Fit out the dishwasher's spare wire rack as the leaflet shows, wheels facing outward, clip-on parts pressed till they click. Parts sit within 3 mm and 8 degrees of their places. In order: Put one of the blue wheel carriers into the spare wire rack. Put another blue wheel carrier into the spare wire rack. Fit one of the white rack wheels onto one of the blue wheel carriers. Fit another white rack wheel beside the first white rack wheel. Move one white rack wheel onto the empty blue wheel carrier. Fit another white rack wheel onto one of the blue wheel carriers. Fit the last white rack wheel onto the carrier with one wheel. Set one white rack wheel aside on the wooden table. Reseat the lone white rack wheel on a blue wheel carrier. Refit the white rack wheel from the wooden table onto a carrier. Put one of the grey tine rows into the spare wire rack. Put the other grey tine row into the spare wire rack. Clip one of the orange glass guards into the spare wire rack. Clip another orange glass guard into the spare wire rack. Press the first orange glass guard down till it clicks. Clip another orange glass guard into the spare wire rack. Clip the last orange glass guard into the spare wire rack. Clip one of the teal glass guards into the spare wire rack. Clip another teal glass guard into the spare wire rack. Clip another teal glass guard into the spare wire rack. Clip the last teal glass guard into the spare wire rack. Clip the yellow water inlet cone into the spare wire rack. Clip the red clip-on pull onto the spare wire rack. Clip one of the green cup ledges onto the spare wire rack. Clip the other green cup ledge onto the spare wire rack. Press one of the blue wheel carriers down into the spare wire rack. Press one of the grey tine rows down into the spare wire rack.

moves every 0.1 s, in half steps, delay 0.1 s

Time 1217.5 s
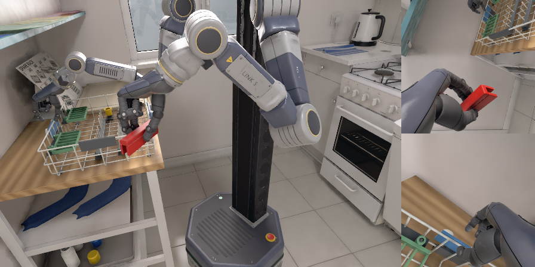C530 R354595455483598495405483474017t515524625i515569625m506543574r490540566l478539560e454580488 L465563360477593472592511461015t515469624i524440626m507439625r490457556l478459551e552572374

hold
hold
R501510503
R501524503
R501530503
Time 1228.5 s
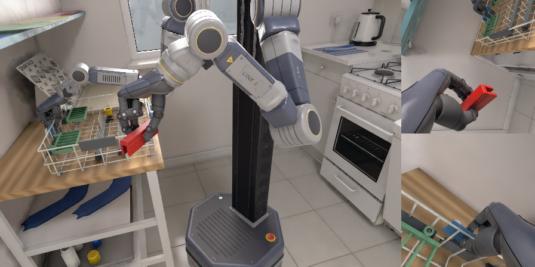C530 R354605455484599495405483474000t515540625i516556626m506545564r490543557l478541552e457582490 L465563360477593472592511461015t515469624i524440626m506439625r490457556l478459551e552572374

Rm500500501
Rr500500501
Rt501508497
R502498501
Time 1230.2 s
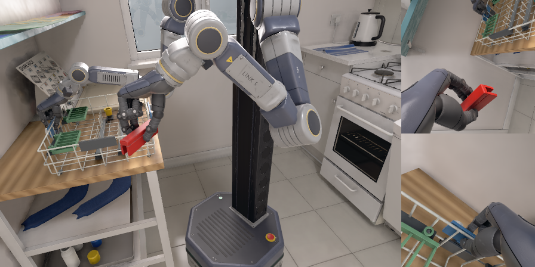C530 R354604455484599495405483474000t515539625i516556626m506545565r490543558l479541553e457582490 L465563360477593472592511461015t515469624i524440626m506439625r490457556l478459551e552572374

hold
hold
Rt502519493i503483493m500499502r500499501l500499501
Rt504532485i506470484m500499501
R502504501t506543475i509460474m500500499r500500499
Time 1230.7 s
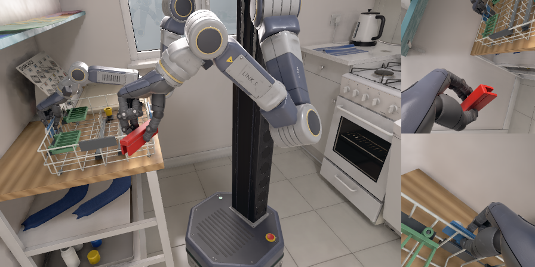C530 R354604455484599495405483474000t515540625i516555626m506544566r490542559l478541553e457582490 L465563360477593472592511461015t515469624i524440626m506439625r490457556l478459551e552572374

R502510501t506543474l500501499
R502514501m500501498r500501498l500501498
R501516503t507542475i509461474m500501498r500501498
R501522503
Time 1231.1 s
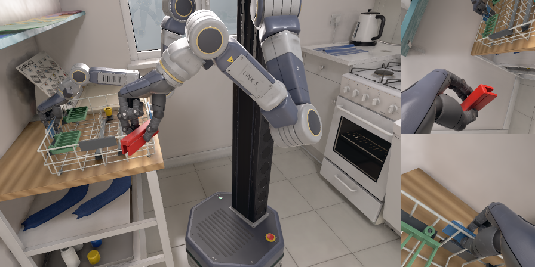C530 R354605455483598495405482474000t514541624i516555626m506545565r490542557l478541552e458582490 L466563360477593472592511461015t515469624i524440626m506439625r490457556l478459551e552572374

R501528503
R501534503
R501538503
R501542503 Lt503479493
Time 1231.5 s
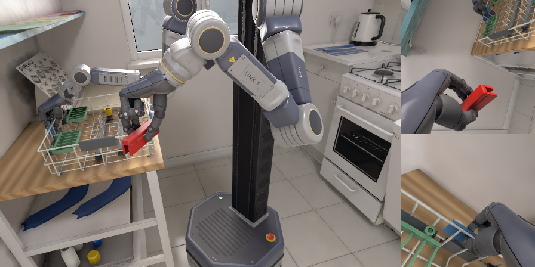C530 R354605455481598495405480474000t514541624i516555626m506545564r490543556l478541552e458582490 L466563360477593472592511461015t515469624i524440626m506439625r490457556l478459551e552572374

R501546503
hold
hold
hold
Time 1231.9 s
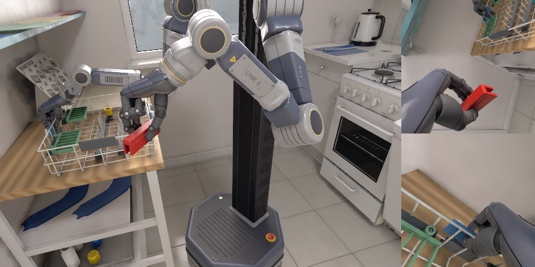C530 R355605455480598494406480474000t514542624i516556626m506545564r490543556l478541552e458582490 L466563360477593472592511461015t515469624i524440626m506439625r490457556l478459551e552572374

R499548502
R499550502
R499552502
R498554504
hold
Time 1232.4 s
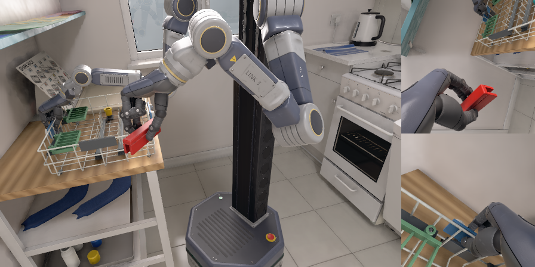C530 R355605455480598494406479474000t514543624i516556626m506545564r490543556l478541552e458582490 L467563361477593472592511461015t515469624i524440626m506439625r490457556l478459551e552572374

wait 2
R498554504
R498556504
R496558503
R496558503
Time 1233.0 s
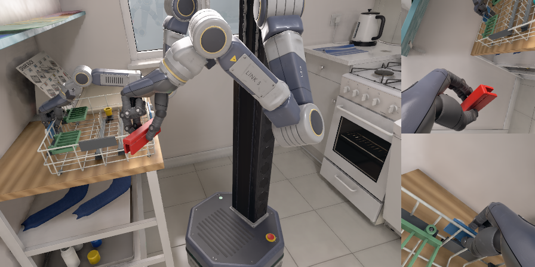C530 R355606455480598494406479474000t514543624i516556626m506545564r490543556l478541552e458582490 L467563361477593472592511461015t515469624i524440626m506439625r490457556l478459551e552572374

R498552504
hold
hold
R498544504
R498536504
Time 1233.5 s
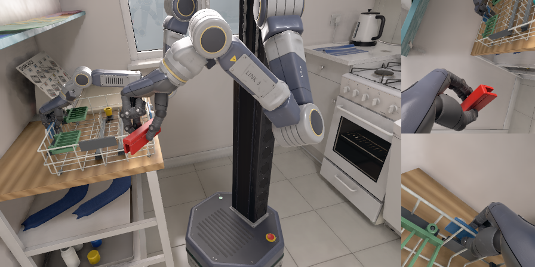C530 R355607455480598494406479474000t514542624i516556626m506546563r490543556l478541551e459582490 L467563360477593472592511461015t515469624i524440626m506439625r490457556l478459551e552572374

R498528504
R498520504
R499514502
R499510502
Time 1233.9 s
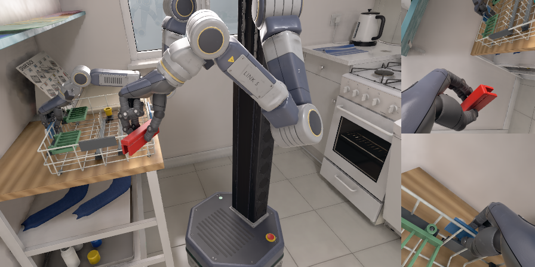C530 R355606455482598495405482474000t514542624i516556626m506545563r490543556l478541551e458582490 L466563360477593472592511461015t515469624i524440626m506439625r490457556l478459551e552572374

R499508502
hold
R499506502
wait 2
Rt506535481i508465480m500500499r500500499l500501499
Rt504527487i505472486r500501499
Rt503520492i504479491
Rt503517494i503483493
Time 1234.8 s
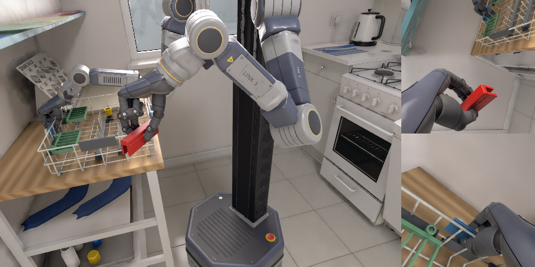C530 R354606455483598495405482474000t514542624i516556626m507545563r490543556l478542551e458582490 L465563360477593472592511461015t515469624i524440626m506439625r490457556l478459551e552572374

Rt502514495i502486495
R501506503t502513496i502488496
Rt502512496i502490496
Rt502511497i502490497
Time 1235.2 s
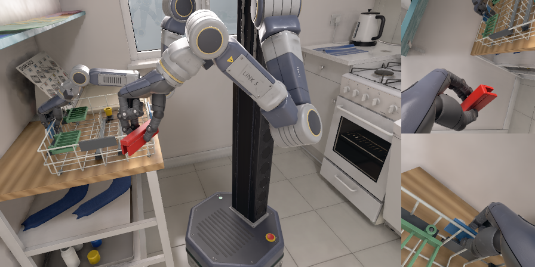C530 R354606455483598495405482474000t514541625i516556626m507545562r490544555l478542551e458582490 L465563360477593472592511461015t515469624i524440626m506439625r490457556l478459551e552572374

Rt501510497i501491497r500499500
R501504503t501509497i501492497m500499501r500499501l501499501
R501502503i501492497
Rm500499502r500500502
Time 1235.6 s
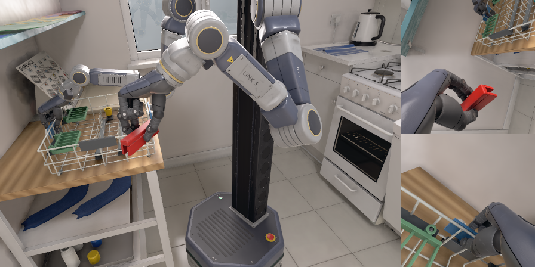C530 R354606455483598495405483474000t514540625i516557626m507545563r490543556l478542551e458582490 L465563360477593472592511461015t515469624i524440626m506439625r490457556l478459551e552572374

Ri501492498l501500501
Rt501508498r500500501
Rm500500501
R499500502r500499501l500499501
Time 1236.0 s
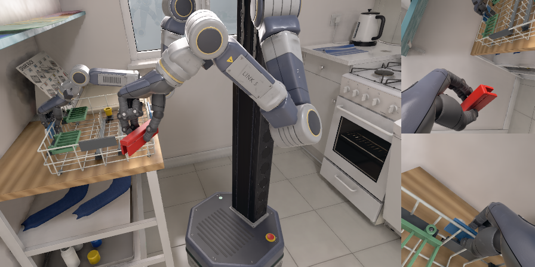C530 R354606455483598495405483474000t514540625i516557626m507544564r490543558l479541552e458582490 L465563360477593472592511461015t515469624i524440626m506439625r490457556l478459551e552572374

Rm500500501
R501498503
R501496503
hold
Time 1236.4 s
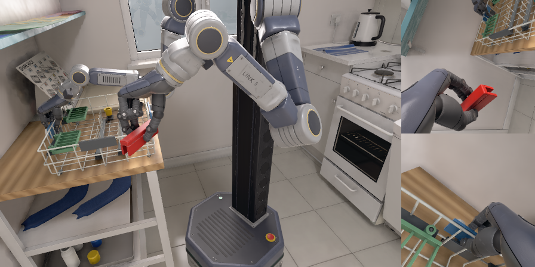C530 R354606455484599495405483474000t514540625i516557626m507544565r490542559l478540553e458582490 L465563360477593472592511461015t515469624i524440626m506439625r490457556l478459551e552572374

hold
hold
R502502501
R500508500
